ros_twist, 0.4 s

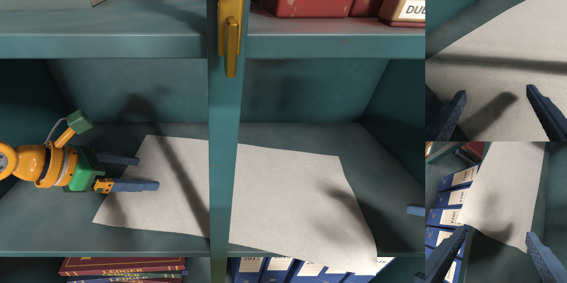R 276 -274 73, 66 45 -60, 65 7 76, 80. L 451 147 26, 50 -60 -63, -77 -64 0, 80. Head 0 38. Camera 138 0 352, 79 0 -61, 0 -100 0

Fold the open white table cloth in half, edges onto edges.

right_twist: {linear: {x: -0.042, y: -0.013, z: -0.042}, angular: {x: -0.30, y: -0.31, z: 0.38}}
right_gripper: {position: 0.080}
left_twist: {linear: {x: 0.000, y: 0.000, z: 0.000}, angular: {x: 0.00, y: 0.00, z: 0.00}}
left_gripper: {position: 0.080}
head: {pan: 0.00, tilt: 0.00}
